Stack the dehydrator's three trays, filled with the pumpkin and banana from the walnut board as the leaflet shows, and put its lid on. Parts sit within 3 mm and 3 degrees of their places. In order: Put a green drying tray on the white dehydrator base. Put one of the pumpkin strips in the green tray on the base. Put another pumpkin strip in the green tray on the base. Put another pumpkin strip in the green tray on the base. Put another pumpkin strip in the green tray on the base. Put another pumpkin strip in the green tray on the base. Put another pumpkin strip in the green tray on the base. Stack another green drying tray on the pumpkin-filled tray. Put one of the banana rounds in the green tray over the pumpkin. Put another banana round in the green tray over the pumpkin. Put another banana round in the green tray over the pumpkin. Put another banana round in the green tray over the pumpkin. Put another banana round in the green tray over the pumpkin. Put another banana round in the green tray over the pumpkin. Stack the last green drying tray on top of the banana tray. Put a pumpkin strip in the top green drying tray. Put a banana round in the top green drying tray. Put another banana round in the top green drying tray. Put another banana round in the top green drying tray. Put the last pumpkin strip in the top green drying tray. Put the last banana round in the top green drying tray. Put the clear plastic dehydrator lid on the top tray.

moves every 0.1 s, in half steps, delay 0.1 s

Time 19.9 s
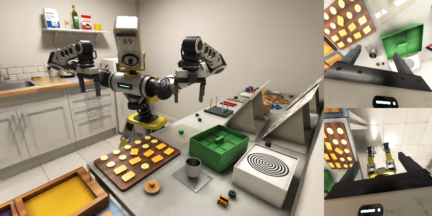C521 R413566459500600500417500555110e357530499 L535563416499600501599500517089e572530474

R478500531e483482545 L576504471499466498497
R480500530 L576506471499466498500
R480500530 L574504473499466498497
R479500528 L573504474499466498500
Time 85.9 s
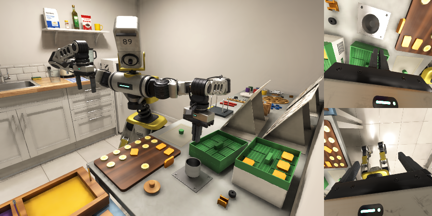C521 R404565472500600500417500555110e349530515 L538598399499600500432500574004e577555459

L493500500
L486500501
L478502501
L467504502500500500505
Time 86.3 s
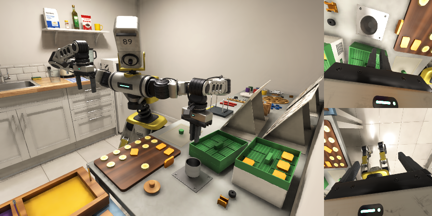C521 R404565472500600500417500555110e349530515 L535598399499600500432499574011e577556457

L454506502
L443512500502500499504
L433520500
L428532501500500500503
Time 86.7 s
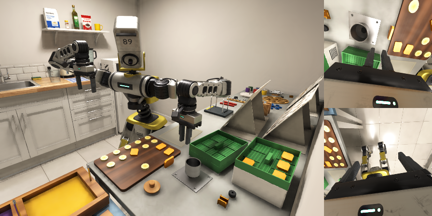C521 R404565472500600500417500555110e349530515 L523600399500600500432499574020e574557448

L434542501
L448548501
L468552501
L486552501
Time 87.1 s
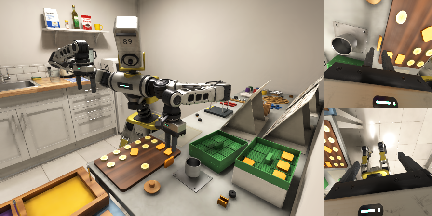C521 R404565472500600500417500555110e349530515 L511611400500600500432500574023e571558440

L497544500
L502534499
L503528500
L500522500
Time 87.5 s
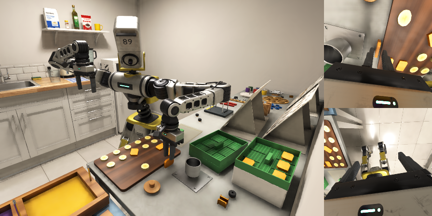C521 R404565472500600500417500555110e349530515 L511620400500600500432499574023e571558440

L500518500
L500514500
L500508500
L500504500
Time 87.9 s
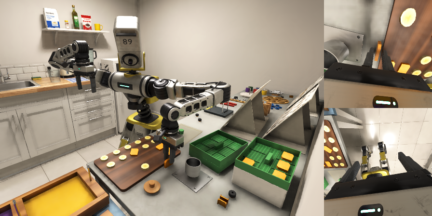C521 R404565472500600500417500555110e349530515 L511622400499600500432500574023e571558440

hold
hold
L500500500500500500495
hold
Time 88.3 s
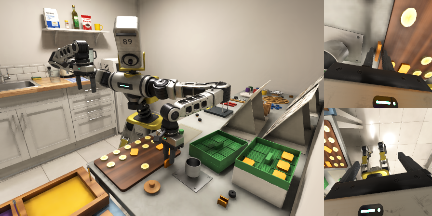C521 R404565472500600500417500555110e349530515 L511622400499600500432500574018e571558440

L500500500500500500495
hold
L500500500500500500496
hold
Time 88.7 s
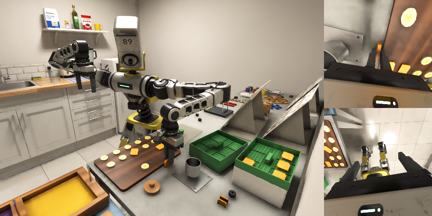C521 R404565472500600500417500555110e349530515 L511622400499600500432500574009e571558440

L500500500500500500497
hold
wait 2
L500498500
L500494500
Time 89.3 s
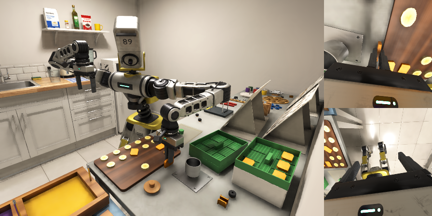C521 R404565472500600500417500555110e349530515 L511622400499600500432499574008e571558440

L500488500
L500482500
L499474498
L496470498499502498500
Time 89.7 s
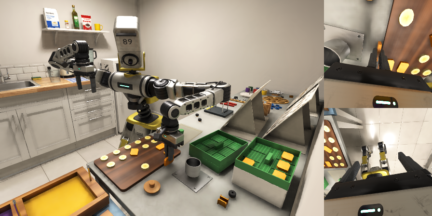C521 R404565472500600500417500555110e349530515 L511618399499600500432500574008e571558440

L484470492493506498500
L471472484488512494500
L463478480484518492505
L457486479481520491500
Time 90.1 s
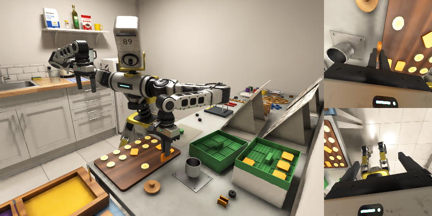C521 R404565472500600500417500555110e349530515 L506612397503600492439508579008e568560435

L457492479480520493505
L459498481481520494500
L459500481481520494500
L459500481480520493500
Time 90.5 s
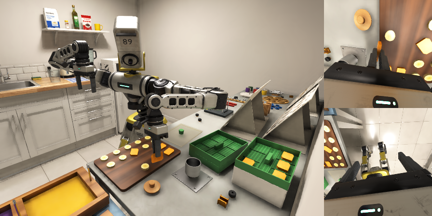C521 R404565472500600500417500555110e349530515 L496611392506597477452523585008e562564426

L458500484481520491500
L459500485481520491500e468508467
L458500484480520493500
L458500484481520494500
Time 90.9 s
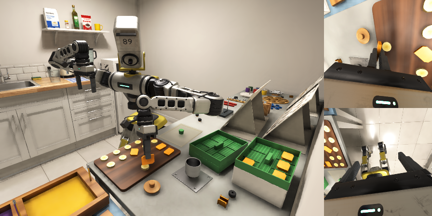C521 R404565472500600500417500555110e349530515 L487611388507592461467539586008e555567419

L458502484482520493500
L458502484481520491500
L459502485480520493500
L461502484480520493500
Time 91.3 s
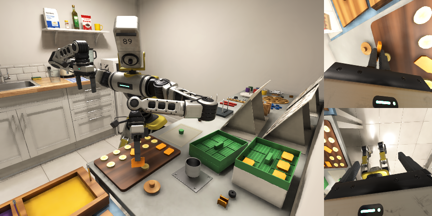C521 R404565472500600500417500555110e349530515 L477612385505584446485554583008e547570414

L465504486482518493500
L466506488485516493500
L471510491486514495500
L478514494490512497500
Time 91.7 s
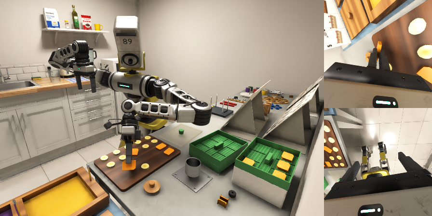C521 R404565472500600500417500555110e349530515 L471613382503578438496562578008e541573410

L488518497494506499500
L496520498
L499520498500500500500
L500516500
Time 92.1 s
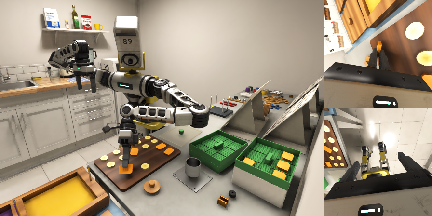C521 R404565472500600500417500555110e349530515 L469617382501577436498564577008e540575410

L500512500
L500510500
L500506500
L500504500
